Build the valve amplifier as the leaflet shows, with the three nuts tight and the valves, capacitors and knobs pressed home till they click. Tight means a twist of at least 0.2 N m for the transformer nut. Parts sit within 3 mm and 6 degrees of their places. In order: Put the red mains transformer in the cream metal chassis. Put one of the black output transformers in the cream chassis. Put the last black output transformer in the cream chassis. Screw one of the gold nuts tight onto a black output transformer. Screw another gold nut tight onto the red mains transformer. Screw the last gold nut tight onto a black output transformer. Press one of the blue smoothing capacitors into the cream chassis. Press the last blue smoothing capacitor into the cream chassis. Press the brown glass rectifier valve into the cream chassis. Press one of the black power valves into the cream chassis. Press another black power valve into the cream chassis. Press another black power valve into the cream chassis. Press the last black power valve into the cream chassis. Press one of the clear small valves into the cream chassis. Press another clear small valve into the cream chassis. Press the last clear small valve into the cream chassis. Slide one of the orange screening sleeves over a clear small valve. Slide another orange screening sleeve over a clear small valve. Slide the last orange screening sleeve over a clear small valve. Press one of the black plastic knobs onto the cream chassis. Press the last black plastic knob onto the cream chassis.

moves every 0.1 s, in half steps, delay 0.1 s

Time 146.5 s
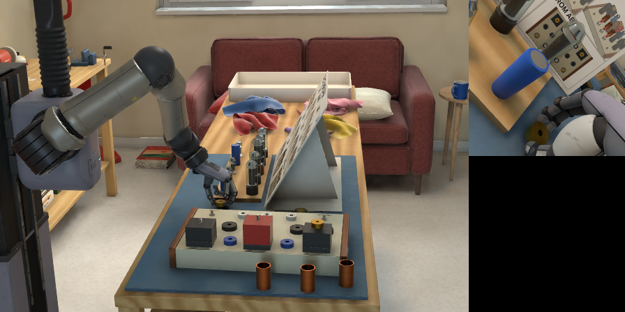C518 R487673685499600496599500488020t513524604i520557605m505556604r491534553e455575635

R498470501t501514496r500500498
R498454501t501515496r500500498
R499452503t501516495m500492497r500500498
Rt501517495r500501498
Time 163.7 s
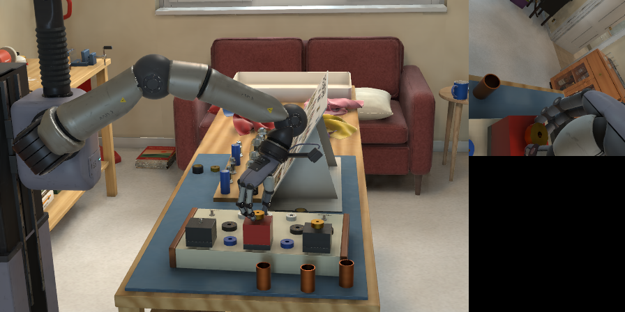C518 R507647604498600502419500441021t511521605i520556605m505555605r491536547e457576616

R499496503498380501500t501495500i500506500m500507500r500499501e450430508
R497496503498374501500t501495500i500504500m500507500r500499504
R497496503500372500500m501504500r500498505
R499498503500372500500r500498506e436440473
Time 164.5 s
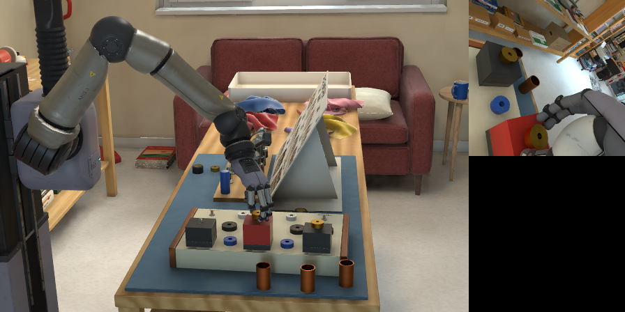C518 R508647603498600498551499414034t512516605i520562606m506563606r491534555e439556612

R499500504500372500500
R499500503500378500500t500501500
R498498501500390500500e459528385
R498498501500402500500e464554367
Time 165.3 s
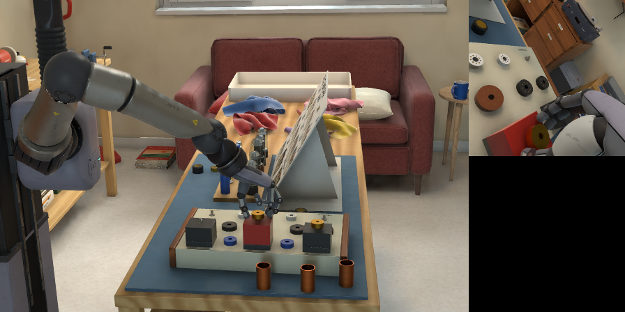C518 R509647604501600497597500526034t512516605i520562606m506563606r491534555e425566575

R499498498499396498500
R500500500499388498500
R498500501502380499500
R499498503502376499500
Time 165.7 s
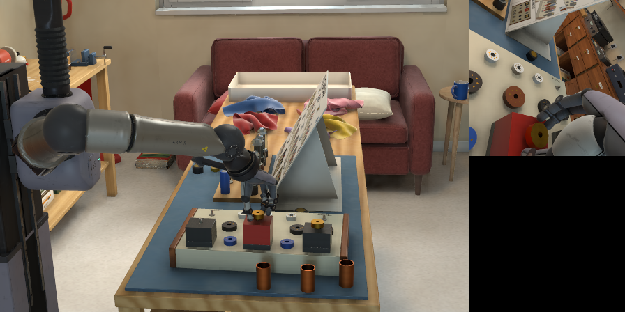C518 R509647604502600497563501577034t512516605i520562606m506563606r491534555e425586561

R499498504502372499500
R499498504502370499500
R499498504500370500500
R499498504500386500500e582524569
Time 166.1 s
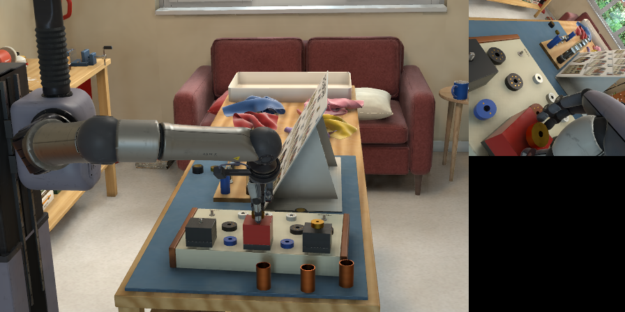C518 R508647605503600500493500600034t512516605i520562606m506563606r491534555e438593567

R497498503500426500500
hold
hold
hold
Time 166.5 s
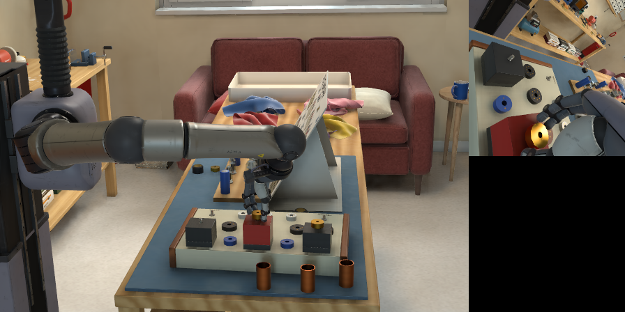C518 R508647605502600502453499588034t512516605i520562606m506563606r491534555e449596575

hold
R500498506t500506500i500494500m500494500
hold
R499498504500502500500t500506500i500494500m500494500
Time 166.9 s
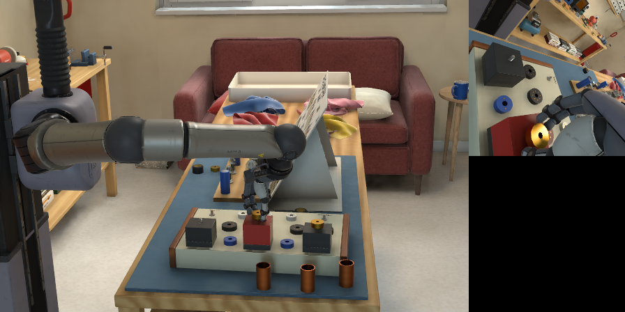C518 R508647605502600502453500588028t512519605i520559606m506560606r491534555e449596576

R501498502500510500500t500501500i500499500m500499500
R498498501499546498500t501510497i499496498m500496498r500500499
R498498501499586498500t502520493i498491497m499492496r500500497
R496498501499614498500t502522492i498490497m499491496
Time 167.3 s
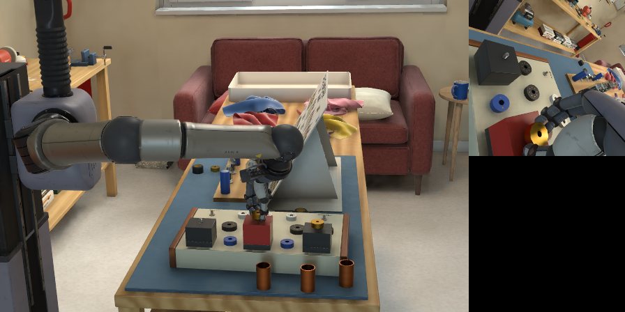C518 R509647605503600501466500594021t512522604i520556605m506555605r491534555e448596574

R496496501502624499500t503524491i498488496m499490496
R497496503502628499500t504526489i498485495m500488495r500500498
R497496503502628499500t505529487i498483494m500487494r500500498e415468461
R497496505501624497500t506530486m500487494r500500498
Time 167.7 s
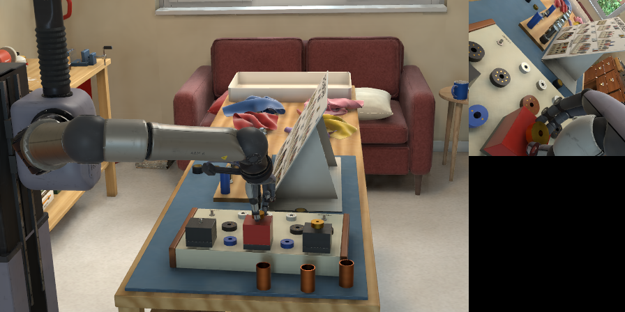C518 R509647604503600498538501593018t511525604i519555605m505554604r491534552e433592563

R497496505501618497500t506528488r500500498
R498496507501608497500t505526489i498485495m500489495r500501498
R498496507501602497500t505524490i499486496m499490496r500501498
R498496507499598498500t505522492i499488497m499491497r500501498
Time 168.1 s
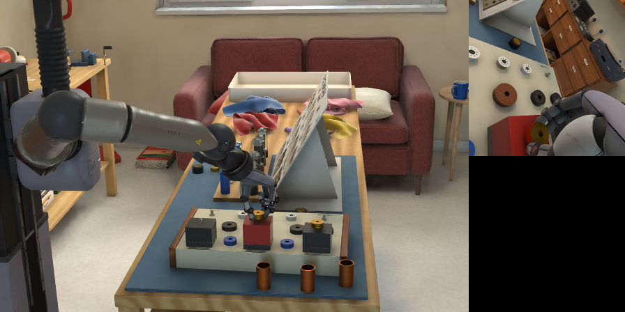C518 R509647604502600497588500547018t510524604i519555605m505554604r491535549e424581563

R499496504499594498500t506521493i499490497m500492497r500501498
R499496503499594498500t507519494i498491497m500493497
R501496502499596498500t507516495i498493497m500494497e536418697
R501496502497608499500t507514496i499493498m500495498
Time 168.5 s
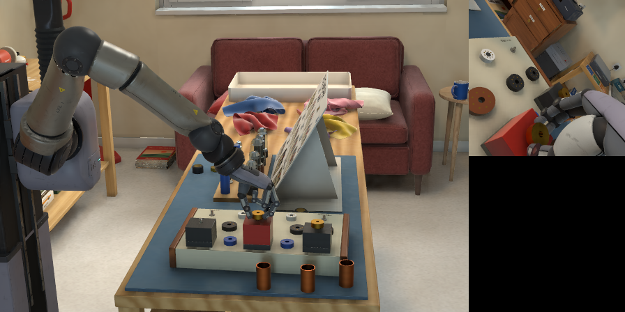C518 R508647603500600497600499492018t510524604i520555605m505555604r491536547e427557588

R501496504497618499500t506515495m500494498
R503496503497626499500t505522492i499488496m500491497
R503496503499628498500t505525490i498486495m500490496
R503496503499628498500e551534559
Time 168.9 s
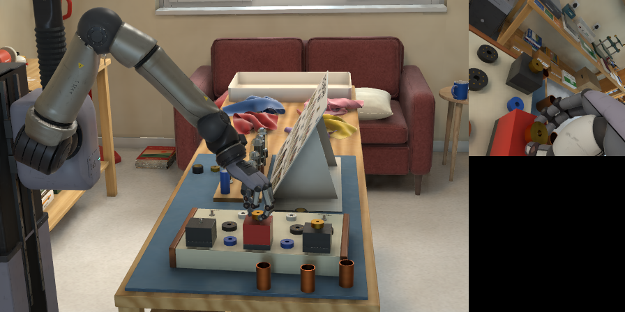C518 R507647603498600498571499430018t512524604i520555605m505554604r491536547e433552614

R503496503498628501500
R503496503498628501500t505524491i498488496m500492497
R503496503498630501500t505523491i498489496m500493497e567562524
R503496503500630500500t506522492i498490497
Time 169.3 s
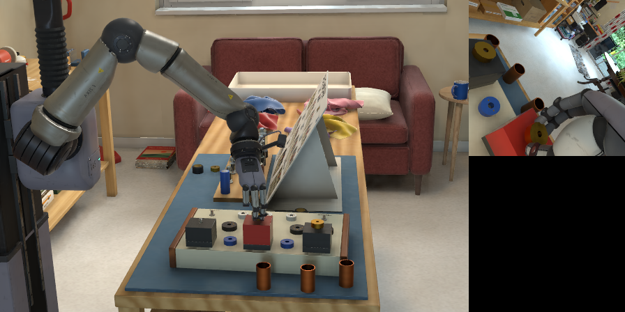C518 R507647604497600499503499400018t511524604i520554605m505553604r491536547e443559623

R503496501500628500500t506520493m500494497
R502496499500628500500t506519493i499490497
R502496499500616500500t505518494m500494498
R502496499500578500500i499490497
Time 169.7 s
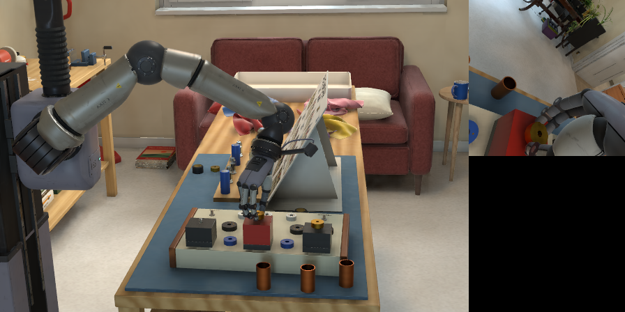C518 R506647605498600502433500426018t512524604i520555605m505554604r491536547e454570624

Rt505519494
R500496500t505518494
hold
hold
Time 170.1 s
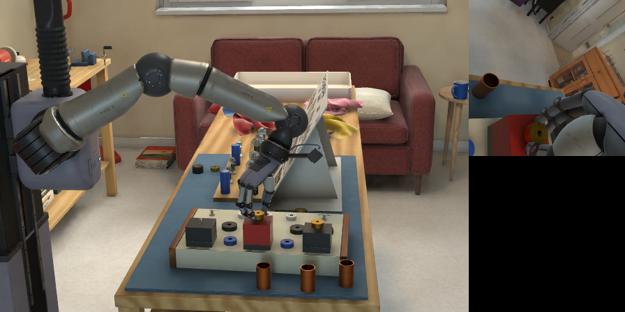C518 R507647605498600502416500445018t512524604i520555605m505554605r491536547e457576622

Rt503512497i499493498m500496498
R500496500498490501500t501503500i500498500m500499500
R501496497498454501500t500499500i500501500m500501500
R501498497498414501500t500498500i500503500m500503500
R500496500500384500500t500497500i500504500m500504500e449432523
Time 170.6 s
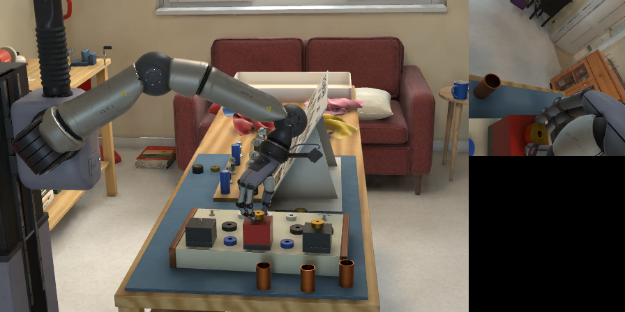C518 R507647605498600501421499439021t512522604i520556605m505555605r491536547e457575623

R499496503500374500500t501495500i500505500m500505500r500500501
R497496505501372502500t501495500i500504500m500505500r500499504
R497496503498372501500r500498505e434434493
R499496503498372501500r500498506
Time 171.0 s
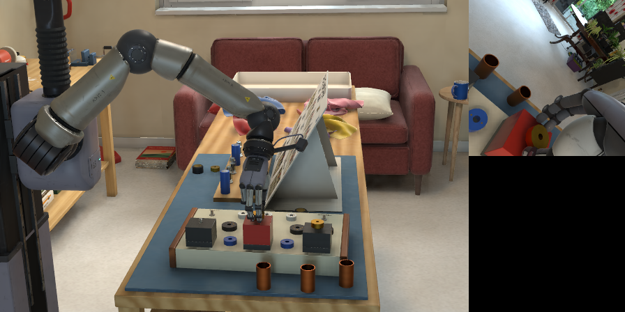C518 R507647603497600500480499402031t512517604i520561605m505561605r491536548e447563626

R499498503500372500500
R499498503500372500500r500500503e444456453
R499498503500372500500
R499498504500372500500
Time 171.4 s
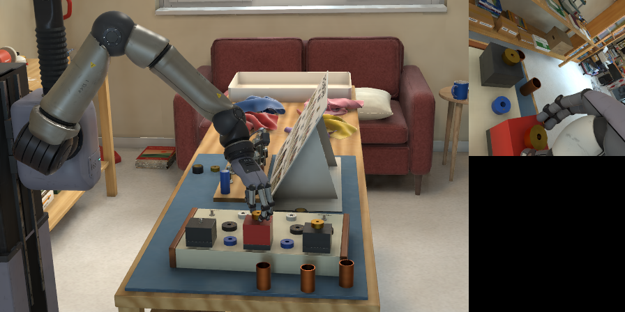C518 R508647603498600497554499416034t513516604i520562605m505563605r491534554e437554622

R497500503501374502500e463492394
R497500503501386502500
R498500501502398499500
R501500502502406499500
